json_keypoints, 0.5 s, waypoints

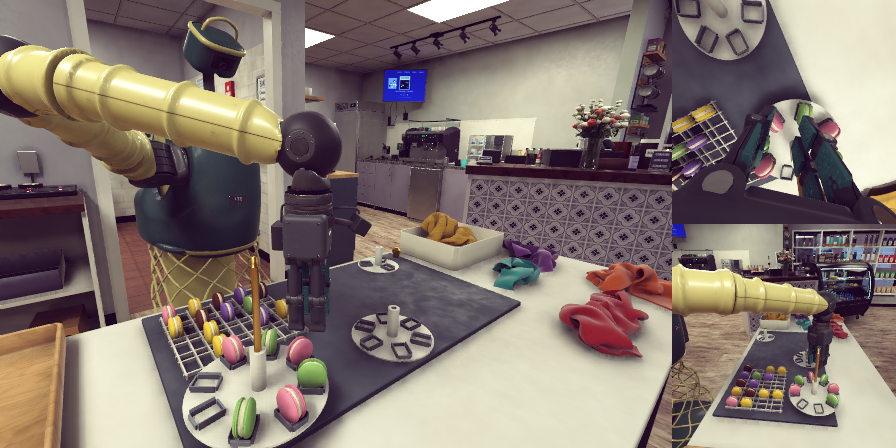R 877 -282 945, 1 0 -100, 62 -79 1, 33. Camera 1190 -568 1180, -66 71 -24, 73 68 2
{"arm": {"points": [875.6, -282.5, 1064.9, 861.0, -261.1, 944.8, 893.8, -303.0, 945.1]}}

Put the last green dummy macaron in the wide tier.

{"arm": {"points": [763.5, -241.8, 1065.7, 760.8, -214.6, 945.8, 777.0, -265.4, 945.8]}}
